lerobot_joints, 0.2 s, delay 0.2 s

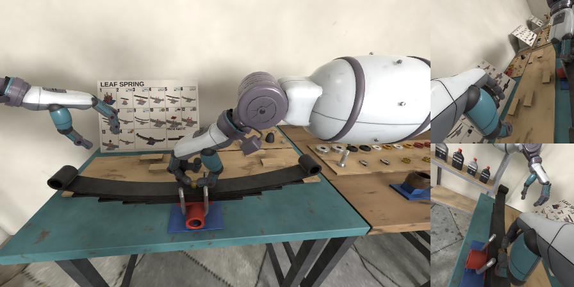R joints 139 47 -93 127 94 -49 11, 577 25 99, 2 6 -100, 32 95 7, 3, tips 24 41 133, 27 74 136, 9 55 84. L joints -24 106 70 110 116 -45 -20, 718 298 170, 17 -20 -97, -63 73 -26, 57, tips 21 -19 153, 30 -97 155, 6 -96 155. Torso joints 277. Base. Head -4 31. Camera 268 -6 399, 85 -6 -52, -7 -100 0
{"right_j1.pos": 139.0, "right_j2.pos": 46.6, "right_j3.pos": -93.3, "right_j4.pos": 127.0, "right_j5.pos": 93.5, "right_j6.pos": -49.2, "right_j7.pos": 11.3, "right_grip.pos": 2, "right_thumb_x.pos": 24.3, "right_thumb_y.pos": 41.0, "right_thumb_z.pos": 133.4, "right_index_x.pos": 27.0, "right_index_y.pos": 73.6, "right_index_z.pos": 135.6, "right_middle_x.pos": 9.0, "right_middle_y.pos": 54.7, "right_middle_z.pos": 83.8, "left_j1.pos": -23.6, "left_j2.pos": 105.5, "left_j3.pos": 69.9, "left_j4.pos": 110.4, "left_j5.pos": 116.2, "left_j6.pos": -45.5, "left_j7.pos": -20.1, "left_grip.pos": 48, "left_thumb_x.pos": 21.3, "left_thumb_y.pos": -19.0, "left_thumb_z.pos": 152.9, "left_index_x.pos": 29.9, "left_index_y.pos": -96.7, "left_index_z.pos": 154.8, "left_middle_x.pos": 5.8, "left_middle_y.pos": -96.1, "left_middle_z.pos": 154.7, "t1.pos": 276.8, "forward.pos": 0.0, "left.pos": 0.0, "turn_left.pos": 0.0, "pan.pos": -4.0, "tilt.pos": 31.0}

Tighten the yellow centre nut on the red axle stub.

{"right_j1.pos": 138.9, "right_j2.pos": 46.6, "right_j3.pos": -93.4, "right_j4.pos": 127.2, "right_j5.pos": 93.2, "right_j6.pos": -49.1, "right_j7.pos": 11.5, "right_grip.pos": 3, "right_thumb_x.pos": 23.4, "right_thumb_y.pos": 39.4, "right_thumb_z.pos": 133.3, "right_index_x.pos": 27.4, "right_index_y.pos": 74.1, "right_index_z.pos": 135.6, "right_middle_x.pos": 9.0, "right_middle_y.pos": 54.6, "right_middle_z.pos": 83.8, "left_j1.pos": -23.6, "left_j2.pos": 105.5, "left_j3.pos": 69.9, "left_j4.pos": 110.4, "left_j5.pos": 116.3, "left_j6.pos": -45.5, "left_j7.pos": -20.1, "left_grip.pos": 48, "left_thumb_x.pos": 21.3, "left_thumb_y.pos": -19.3, "left_thumb_z.pos": 152.8, "left_index_x.pos": 29.8, "left_index_y.pos": -96.6, "left_index_z.pos": 154.8, "left_middle_x.pos": 5.8, "left_middle_y.pos": -96.0, "left_middle_z.pos": 154.7, "t1.pos": 276.7, "forward.pos": -0.1, "left.pos": 0.0, "turn_left.pos": 0.0, "pan.pos": -4.0, "tilt.pos": 31.0}
